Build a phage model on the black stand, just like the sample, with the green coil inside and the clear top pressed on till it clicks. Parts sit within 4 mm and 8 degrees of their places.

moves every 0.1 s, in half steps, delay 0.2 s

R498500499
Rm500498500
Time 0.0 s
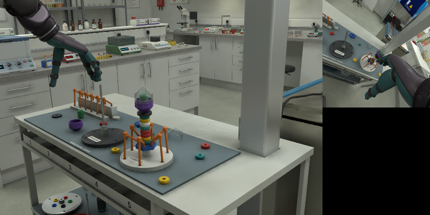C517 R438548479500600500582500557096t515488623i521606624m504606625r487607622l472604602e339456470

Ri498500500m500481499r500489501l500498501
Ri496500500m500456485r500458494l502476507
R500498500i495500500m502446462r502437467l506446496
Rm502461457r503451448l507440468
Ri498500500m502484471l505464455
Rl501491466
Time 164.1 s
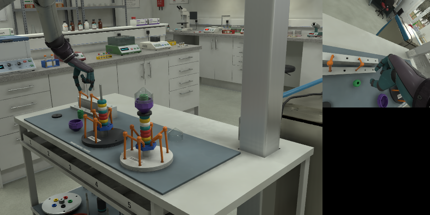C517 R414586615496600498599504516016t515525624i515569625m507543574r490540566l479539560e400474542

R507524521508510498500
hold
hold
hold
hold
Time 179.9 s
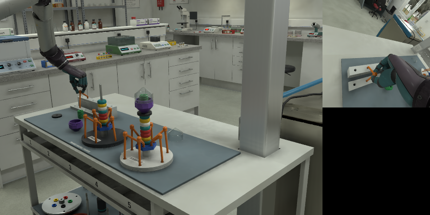C517 R399596643500600507600500505001t515536624i516560625m506544571r490540563l479539557e389486571

R501474496t500504499i500497500m500500497r500500497l500501498
R503452493500498500500i501496499m500500497r500501498
R507430486500492500500e508456463
R520424471500478500500r500502500
R539430448500458500500
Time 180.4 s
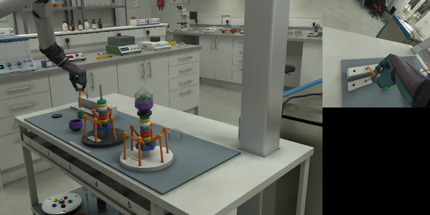C517 R399592643500600507600500506002t515535624i516560626m506544567r490540559l479540554e389484570

R555448427501442498500
R562466413501432498500
R562478407503428495500
R560486408503426495500t501505498i500495498m500500501e529460370
R560488406503424495500t501506498i500494498e523470371
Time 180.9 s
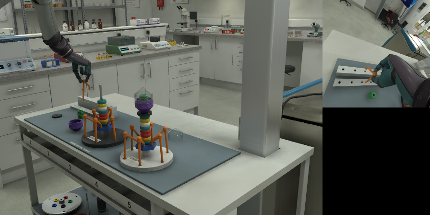C517 R408581632499600507593499537002t515536624i516561625m506544566r490542559l479541554e394472553

R560488406503424497500t501508498i501493498m500500499r499500499l500500499
R559488404505426497500t501509498i501492498m500500497r499501498l500501498
R562488405506426499500t501509497i501491497
R562488407506426499500t501510497i501489497r500501498
R565488409504426499500m500501499
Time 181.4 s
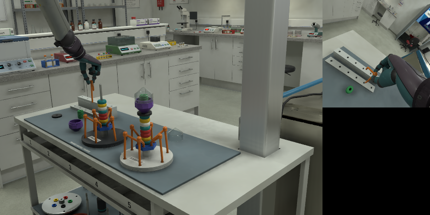C517 R420578614498600508563495578001t515536624i516560625m506544565r490543558l478541552e398465528

R565488409504426499500l500500499
R564488407502426500500i502490496
R562490405500424502500
R561490403499424502500
R561490403496424501500
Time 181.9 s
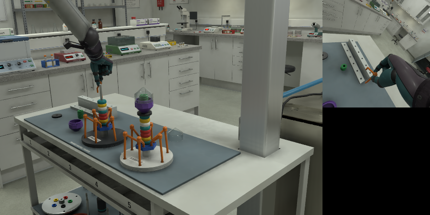C517 R433576597495599509517492598001t515536624i516560625m506545563r490543556l478542551e397462518

R559488404496426501500e531548499
R558488406494426499500
R557486411494426499500
R560486414494426499500
R562486413494426499500
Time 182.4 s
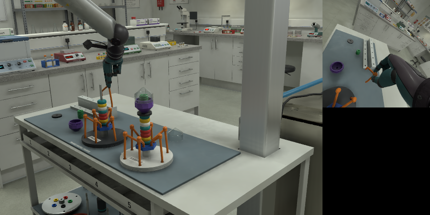C517 R445574578492600503466494594001t515536624i516559625m506545563r490543556l478542551e402469516

R559494412496426499500
R555506409496426499500t503511496m500500499
R541534414498430499500
R523570425498438499500
R505592443498454500500
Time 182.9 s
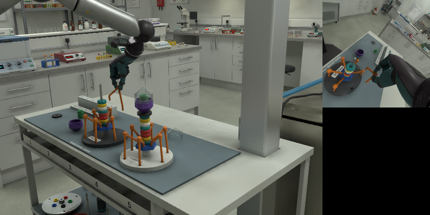C517 R458573560493600496425497566001t515536624i516560625m506545563r490543556l478542551e408484519

R488594466
R484574483t501508498i501492498
R486544493500496498500t501504499i500495499m500500501
Rt501503499i500496499m500499502r500499501l501500501
Rm500499503r500499502l501499502
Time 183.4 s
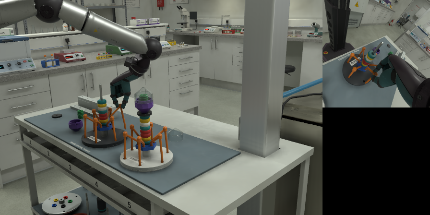C517 R458589550494600494411497546001t516536624i516560625m506545562r490543556l478542551e412499521

Rm500499503r500499502l501499502
Rt500504499
hold
hold
R494498501
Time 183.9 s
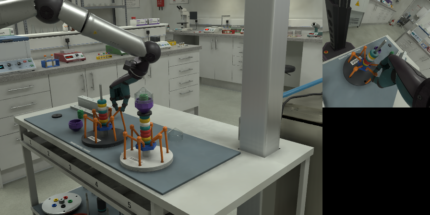C517 R458590550495600494411498545001t516536624i516560625m506544566r490542558l479540553e412500521

R495498503
R495498503
hold
R496498501
hold
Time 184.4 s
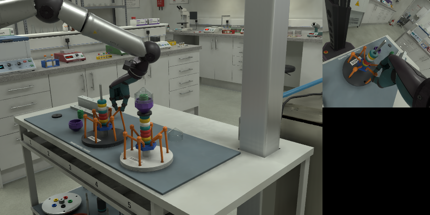C517 R458590551495600494411498545001t516536624i516560625m506544566r490542558l479540553e412500521

hold
R498498499500502502500
R498498499501504504500
R499498496501508506500
R499500496499508506500
R499500496499510506500
R500500498499508506500
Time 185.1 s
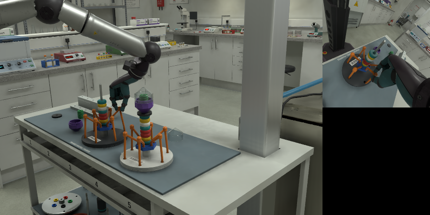C517 R458590551493600494412497547001t516536624i516560625m506544566r490542558l479540553e412501521

R498500499501510506500
R498500499501508506500
R497502497501508506500
R499506496501508506500
R499510496
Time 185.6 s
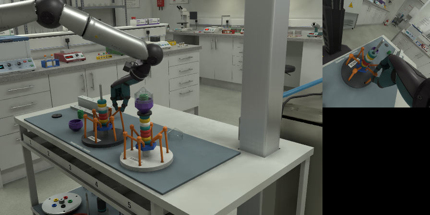C517 R458591550488599495415493552001t516536624i516560625m506544566r490542558l479540553e413504520

R498514499
R498516499
R498516500
R498512500
hold
